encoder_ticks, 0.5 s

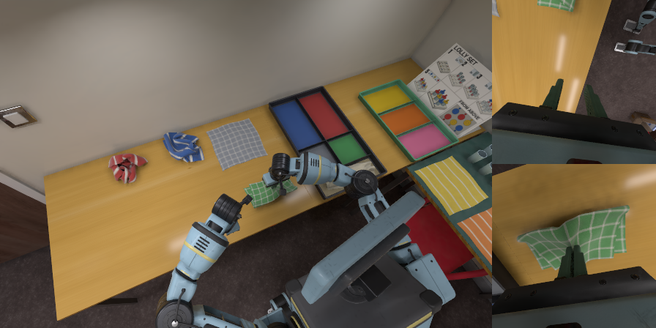R joints 133 6 -94 64 -81 91 -122, 601 -10 878, 0 0 -100, 1 100 0, 2. L joints 155 50 -96 104 -71 99 -35, 497 256 1011, 9 0 -100, -100 0 -9, 40. Torso joints 292. Base. Camera 259 326 1943, 41 -22 -89, -40 -91 4
3560,2111,981,2772,1126,3086,664,2,3810,2617,952,3235,1245,3170,1650,40,292,0,0,2048

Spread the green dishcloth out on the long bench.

3611,2098,1000,2722,1155,3142,786,6,3810,2617,952,3235,1245,3170,1650,40,292,0,0,2048
